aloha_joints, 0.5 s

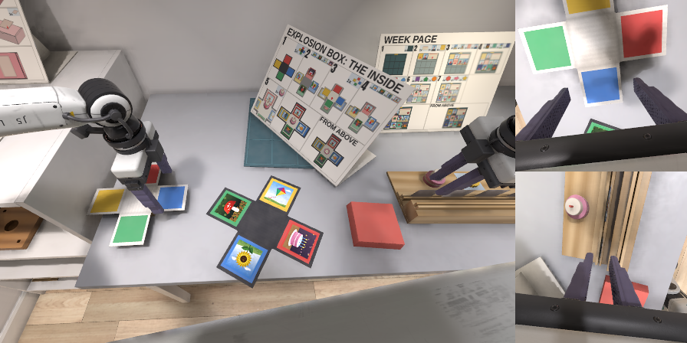R joints 74 97 -87 113 -97 70 118, 355 -493 113, 14 -3 -99, -97 17 -14, 28. L joints 94 35 -112 94 -88 70 -39, 481 174 79, 0 0 -100, 99 -11 0, 108. Torso joints 405. Base. Head -10 54. Camera 142 -13 564, 58 -10 -81, -17 -98 0
[1.637, 0.611, -1.955, 1.639, -1.536, 1.218, -0.672, 0.85, 1.294, 1.693, -1.518, 1.977, -1.699, 1.227, 2.056, 0.22, 0.405, 0.000, 0.000, 0.000, -0.173, 0.941]

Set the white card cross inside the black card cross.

[1.580, 0.595, -1.972, 1.607, -1.574, 1.172, -0.682, 0.85, 1.294, 1.693, -1.518, 1.975, -1.697, 1.227, 2.053, 0.22, 0.405, 0.000, 0.000, 0.000, -0.173, 0.940]
